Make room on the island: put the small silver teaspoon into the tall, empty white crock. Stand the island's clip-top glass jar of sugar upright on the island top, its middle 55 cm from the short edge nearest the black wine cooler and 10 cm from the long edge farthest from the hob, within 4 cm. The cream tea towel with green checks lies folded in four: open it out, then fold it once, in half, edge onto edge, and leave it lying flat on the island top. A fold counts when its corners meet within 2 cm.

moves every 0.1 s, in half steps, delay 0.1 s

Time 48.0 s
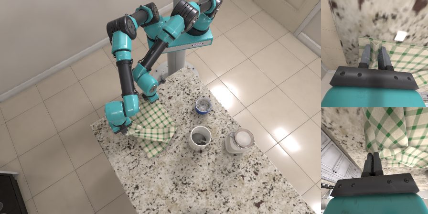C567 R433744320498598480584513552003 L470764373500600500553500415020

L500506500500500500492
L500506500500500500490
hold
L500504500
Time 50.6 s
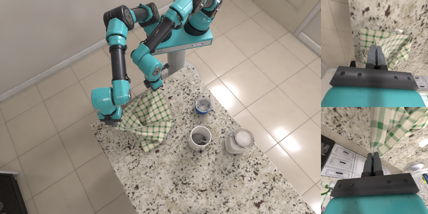C567 R428718324500597475600498492003 L479729375502600495553495415003

R491432503489534486500 L530414505490500496500
R491432503487534487500 L530416505487500496500
R491430503487534487500 L532414505487500496500
R492432500489532486500 L532416505489500494500
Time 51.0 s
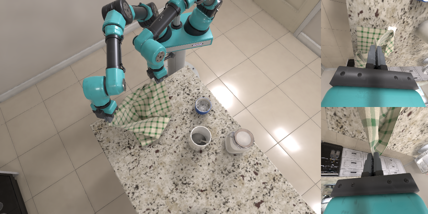C567 R426703325502594467593487467003 L485711377505599487553486416003

R492432500486530486500 L533416502486500494500
R493432498483528486500 L530416502485500493500
R496432496482524484500 L528418500485500493500
R497430494479522484500 L527418496480500491500
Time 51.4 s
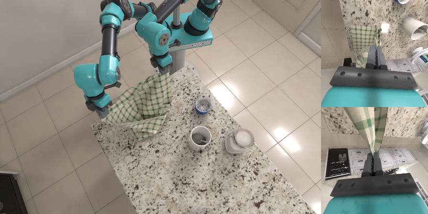C567 R425686324504589455580470448003 L493690377510596475552474419003

R499430493475516483500 L526422492477500491500
R502432490472510483500 L526422492475500491500
R504428487469506483500 L526422489473500490500
R507430487466504483500 L523424489472500488500
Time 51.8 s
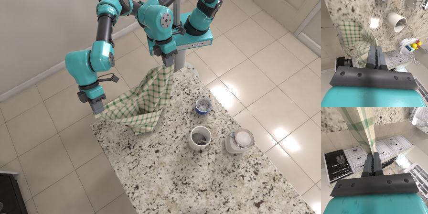C567 R425671322510577437570450450003 L499673375517589458549456425003

R504428487465504481500 L521426488472500488500
R504428487465504481500 L521422488472500488500
R506428486466504483500 L523424486472500488500
R507426487466504483500 L520424486470500487500
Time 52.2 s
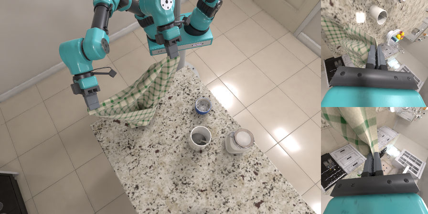C567 R426657320516559421562432461003 L503659373523579443545440434003

R507424487465502481500 L521422485469500488500
R506426486463500483500 L519424485469500488500
R507428485465498484500 L519426482468500487500
R509426483466498483500 L514426480468500487500
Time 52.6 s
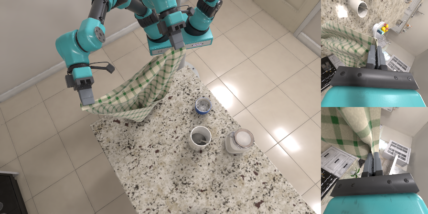C567 R427641317522535409551416480003 L507642370530562427539423450003

R510426482466498483500 L514424480466500488500
R510426482465496484500 L514426480465500487500
R510424485463496483500 L516426479466500485500
R509426486466496483500 L513428479466502485500
